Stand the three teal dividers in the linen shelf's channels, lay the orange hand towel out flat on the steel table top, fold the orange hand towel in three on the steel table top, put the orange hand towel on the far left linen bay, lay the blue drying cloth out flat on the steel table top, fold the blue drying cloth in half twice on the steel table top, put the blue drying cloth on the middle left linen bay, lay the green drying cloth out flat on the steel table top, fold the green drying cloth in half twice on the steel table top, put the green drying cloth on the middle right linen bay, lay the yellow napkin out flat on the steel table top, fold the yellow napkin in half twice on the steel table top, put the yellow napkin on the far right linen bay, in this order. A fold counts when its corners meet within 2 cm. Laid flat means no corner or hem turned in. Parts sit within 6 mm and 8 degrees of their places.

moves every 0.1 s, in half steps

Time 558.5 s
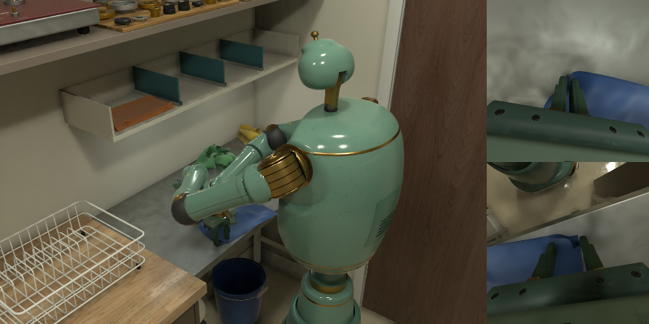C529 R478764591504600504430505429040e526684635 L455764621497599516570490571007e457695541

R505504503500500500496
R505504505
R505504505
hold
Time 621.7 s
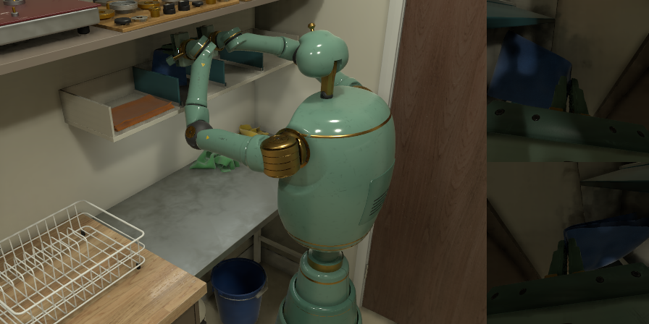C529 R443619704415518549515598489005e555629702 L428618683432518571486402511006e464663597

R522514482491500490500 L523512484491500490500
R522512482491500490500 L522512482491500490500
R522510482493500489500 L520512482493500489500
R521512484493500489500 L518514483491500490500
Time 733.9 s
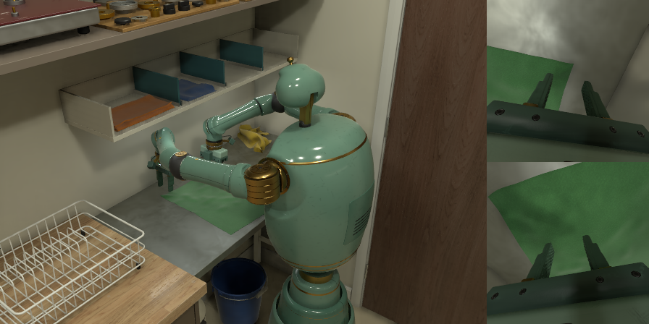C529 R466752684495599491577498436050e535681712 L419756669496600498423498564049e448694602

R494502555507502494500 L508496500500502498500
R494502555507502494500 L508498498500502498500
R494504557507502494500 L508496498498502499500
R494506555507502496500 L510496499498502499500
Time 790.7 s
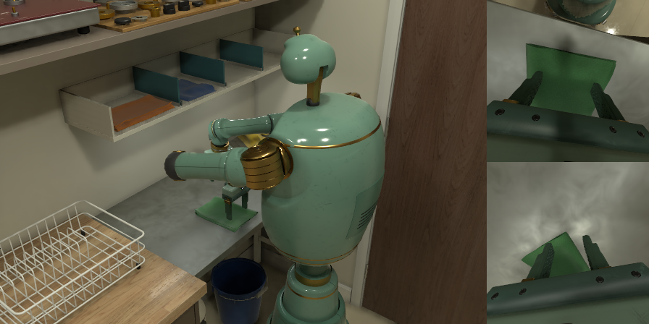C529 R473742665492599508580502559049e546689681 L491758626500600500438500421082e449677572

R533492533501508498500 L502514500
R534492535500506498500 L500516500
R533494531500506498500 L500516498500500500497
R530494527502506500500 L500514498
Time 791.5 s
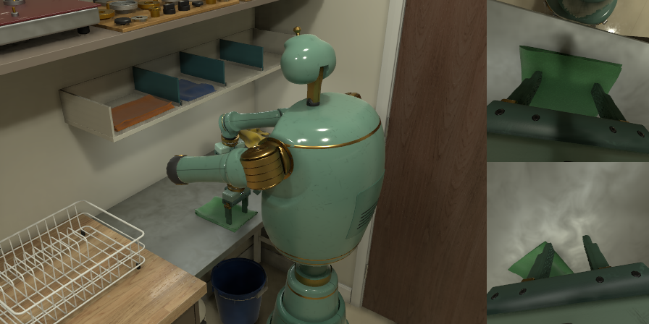C529 R483740675495599509585500553049e556687688 L491763626500600500438500421084e451681572

hold
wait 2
L503504497
L507504494
L510502491
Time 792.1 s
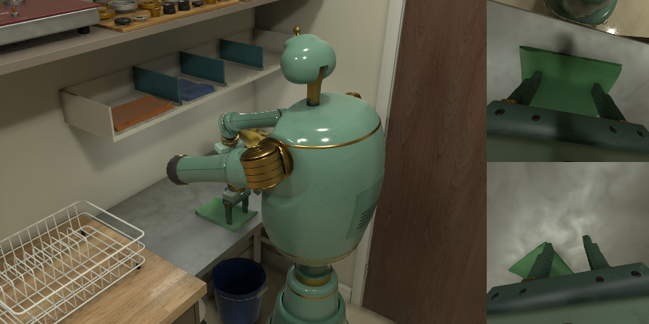C529 R483740675495599509585500553049e556687688 L491763625500600500439500421084e451681572

L512502489
L515502486
L517502485
L517502485
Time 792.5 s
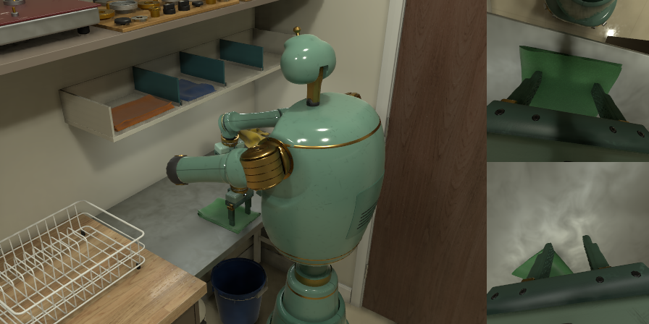C529 R483740675495599509585500553049e556687688 L494763623500600500439500421084e451681572

L517502485
L517502485
L519502485
L519504485
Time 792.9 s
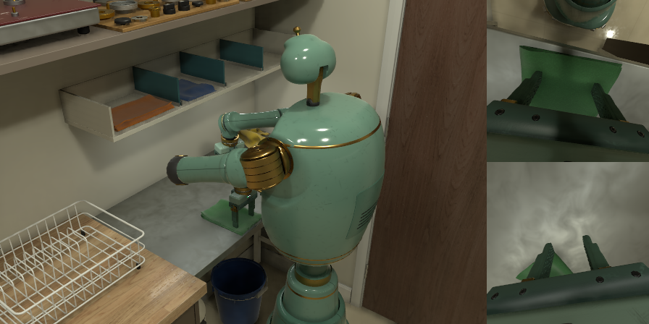C529 R483740675495599509585500553049e556687688 L498763620500600500439500421084e451681572

L517504487
L517502485
L517502485
L515502488
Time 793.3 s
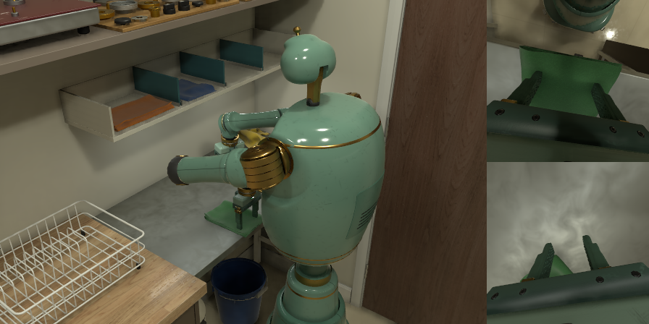C529 R483740675495599509585500553049e556687688 L501763618500600500439500421084e451681573

L515502488
L512502489
L508502492
L507502494
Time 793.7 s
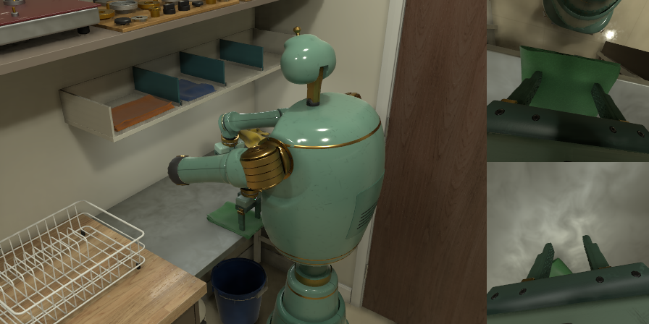C529 R483740675495599509585500553049e556687688 L503763616500600500439500421084e451682573

hold
hold
hold
L502498500500500500497
L502492500500500500490
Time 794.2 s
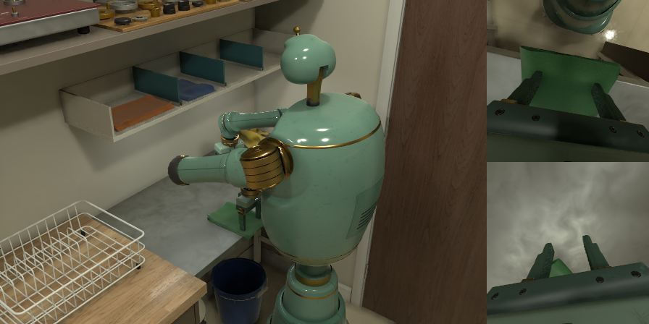C529 R483740675495599509585500553049e556687688 L503763616500600500439500421081e451681573

L502486500500500500495
L500480500500500500497
L500478498500500500496
L500478498500500500494
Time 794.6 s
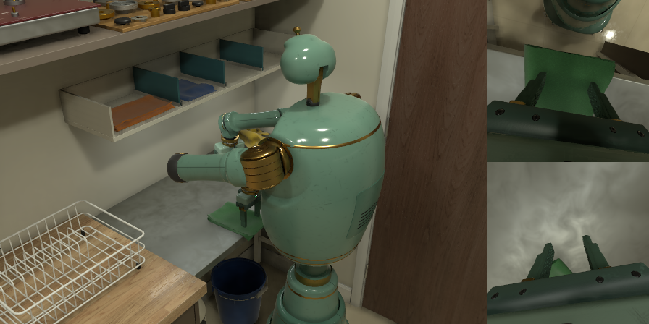C529 R483740675495599509585500553049e556687688 L503760616500600500439500421071e451679573

L500482500
L500488500
L500492500
hold
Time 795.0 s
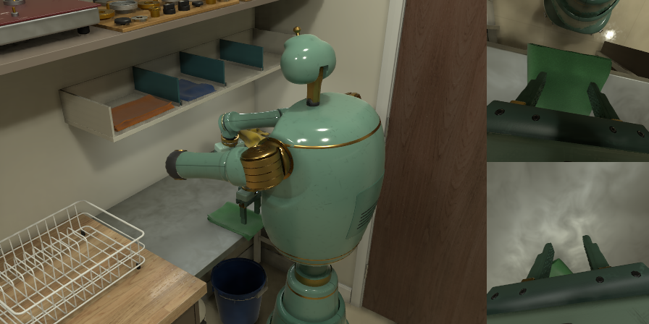C529 R483740675495599509585500553049e556687688 L503756616500600500439500421070e450677574

hold
hold
B498499500
B490496500
B480492501
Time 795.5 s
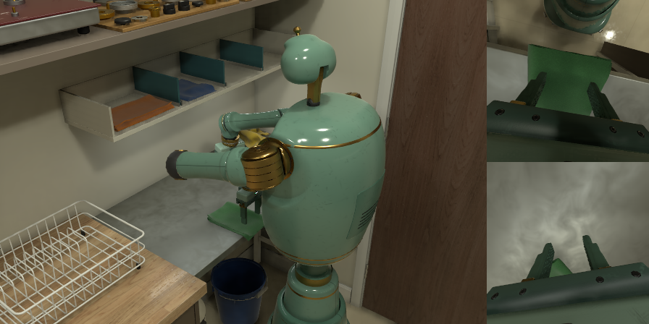C529 R484741675495600508585500553049e558687688 L504757616500600500439500421070e452677573

B470488501
B462485501
B456483501
B451481501
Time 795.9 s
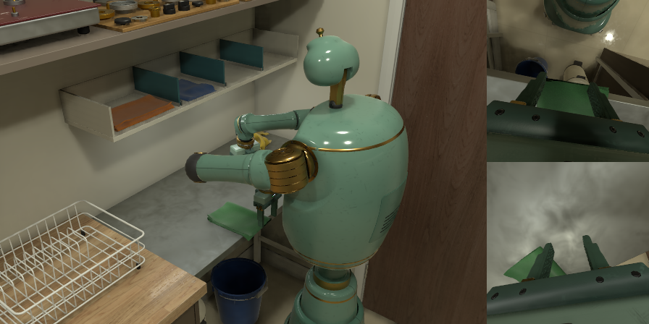C529 R500740670495600509584500554049e573687683 L521756610500600500439500421070e468677568

B448479501
B449480501
B452481501
B456483501
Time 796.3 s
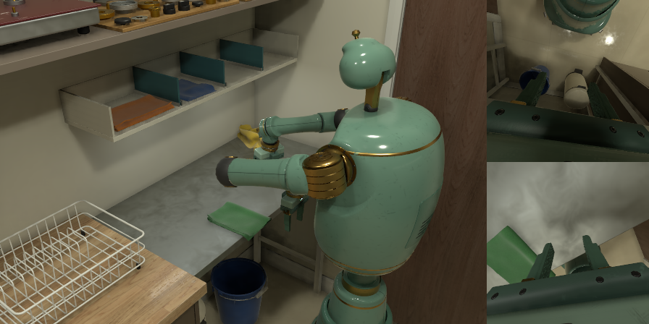C529 R523740663495599509584500554049e596687676 L544756603500600500439500421070e491677561

B463486501
B472489501
B482492501
B492497500
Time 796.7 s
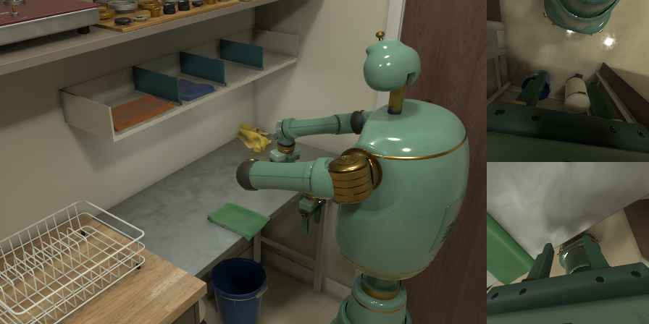C529 R536740659494599509584500554049e608687672 L557756599500600500439500420070e503677557

R496502501500500500500 L496502501
hold
hold
hold
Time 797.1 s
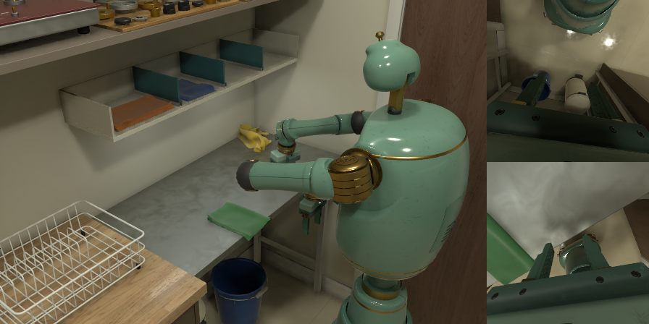C529 R536740658494599509584500554049e609687672 L557756599500600500439500421070e504677557

hold
hold
R501500498499504502500 L492500500499506502500
R505500495497508505500 L485498500499512502503
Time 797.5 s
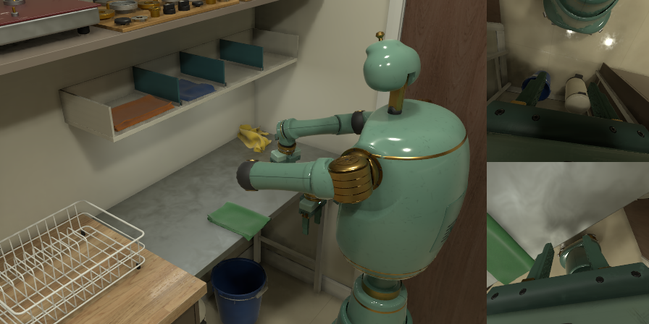C529 R536740658494599509584500554049e609687672 L557756599500600500439500421070e504677557

R506500492494512508500 L477498500497518505500
R506500490492516510504 L467498498496522507496
R506502490492520510500 L460498498496526509500
R505502486491522513497 L458498498496530509500
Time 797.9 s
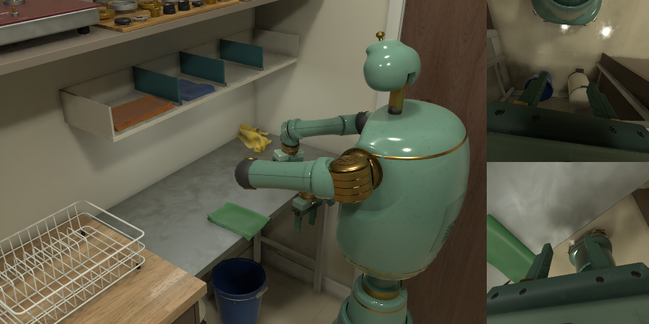C529 R537741657488599504590509543053e613689673 L550756599495600498426494433067e502675556

R504504484489524513500 L460498498494532510500
R506506484489524513500 L460498498494532510497
R504506484491522515500 L460498498494530510507
R502504483491522515500 L462498497494530510500
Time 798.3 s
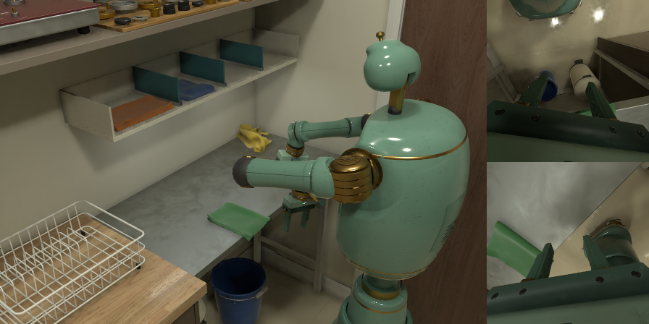C529 R538742653478598500594521525050e619692674 L541756599487599496413486452064e501673554

R504506483491522513500 L464498497494530510500
R504506483491522513500 L466498496494530510497
R504506483489524513500 L468498496496532509500
R504508483489524515505 L469500493497532511506
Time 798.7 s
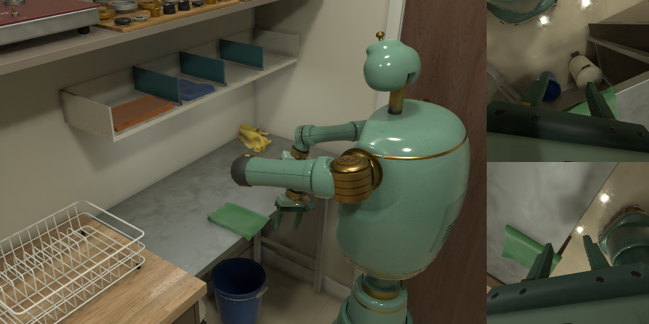C529 R539743650468595497595532506050e625695673 L533756598479598496406479475061e499671553

R502508483494520516500 L471500493497528513500
R501508481496518517497 L473500492500526516500
R499510482501516518500 L473498492505526519500
R499512480503514520500 L473498490507524521500
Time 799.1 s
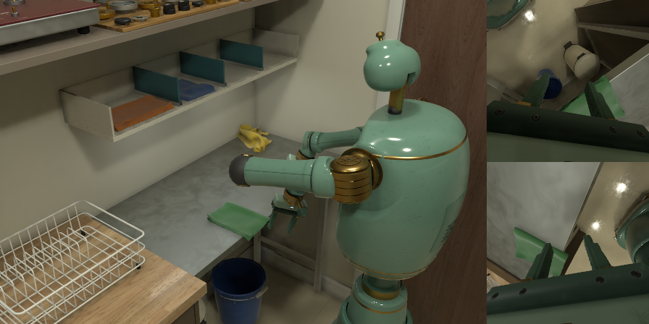C529 R539745646458591499591542493052e631699671 L528756597469595500405469492060e498670551

R498510476505514519500 L473502490507522521500
R499510473505514519500 L475506490510522522500
R498512469505514521500 L475506490510522522500
R496512468504514522500 L477504491508522523500
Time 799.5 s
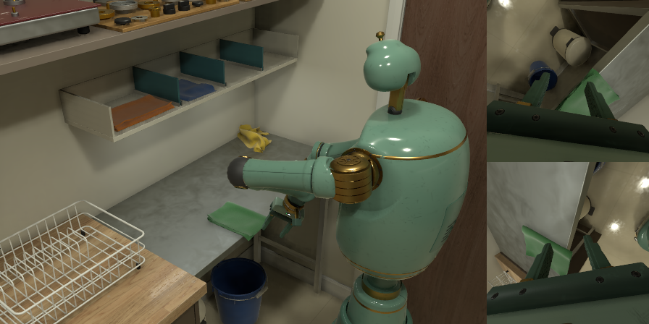C529 R538748641444582508581557484052e635706666 L521757594454587514412452508060e497671549

R495514466504514522500 L479504491508524523500e495524479
R495516466505514521500 L479506491510524522500e491538465
R492516467505514519500 L479508491510522522500e492542461
R490514468505514519500 L480508493510522522500e496540460
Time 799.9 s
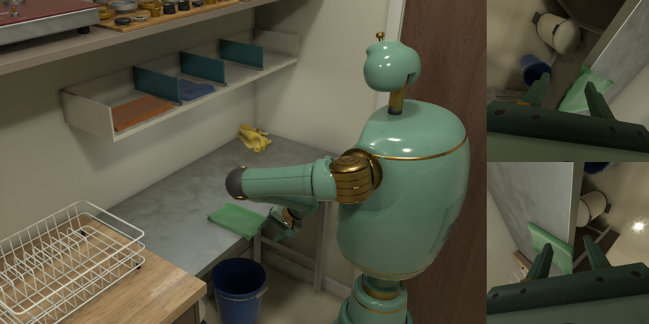C529 R537751634434574516571568479052e638714658 L517758593445579527422439517060e496677543

R490516469505514521500 L483506496508524523500e498538459
R489516472505514521500 L484506496508522523500e499534463
R487516472505514521500 L487508497510522522500e499532465
R486516477505514521500 L488508501510524522503e502530468
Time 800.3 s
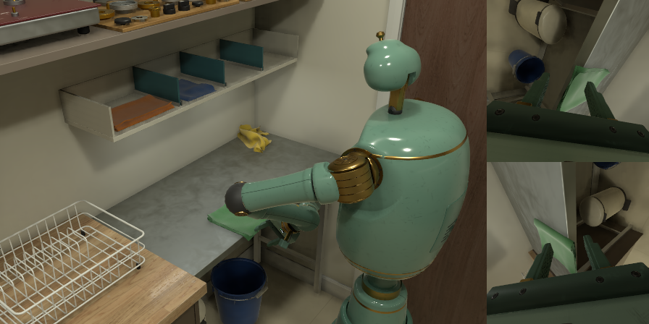C529 R534755627425560527555579474052e639722648 L513760592438565543440425526060e496685535

R486516479505514521500 L489508505510520522500e505530472
R484516477510512522500 L489508507512518524497e510534473
R482518480514510523500 L491508506517514525500e514540474
R480518480516508523500 L491508506519512526500e516542475
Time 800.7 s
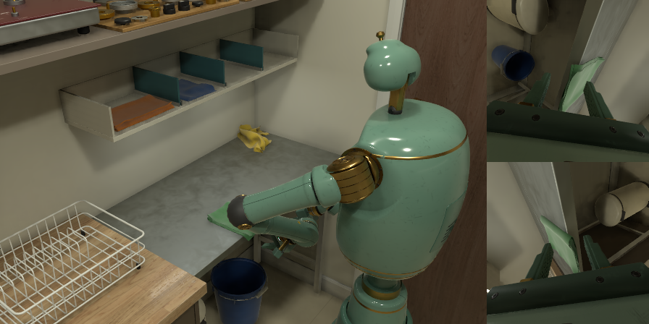C529 R531759623419545537538589475052e638727637 L510762593434549557458413526057e498692529

R480518480516506523500 L491508506519510526500e521542476
R480516480516506523500 L493506506517510527496e521540478
R482516480516506521500 L495506505517510525500e522536482
R483516482513506517500 L498506507516508521500e521532484
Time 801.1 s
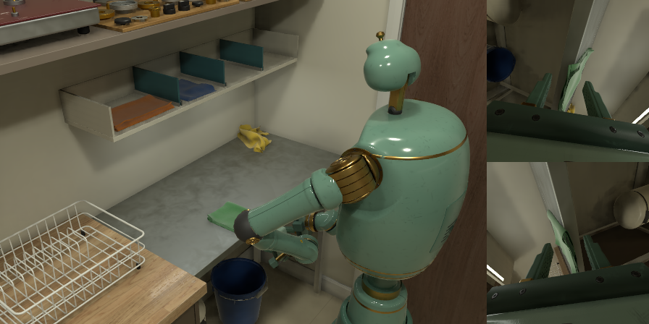C529 R526763618415527546522596485052e634730628 L509763595431528567477404517053e502701525

R486510487510504514500 L498504507512506515500e517524487
R492506492507504511500 L497504503507506511500e510516491
R497504495 L498502500504504507500
R500502498 L500500500502500501503
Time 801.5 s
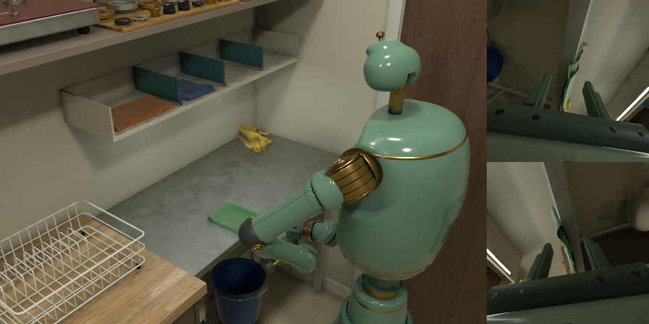C529 R524765616415517549514598489052e630731623 L508764595432517571487402511053e505705523

hold
L502500500500500500500
L500500500500500500496
hold
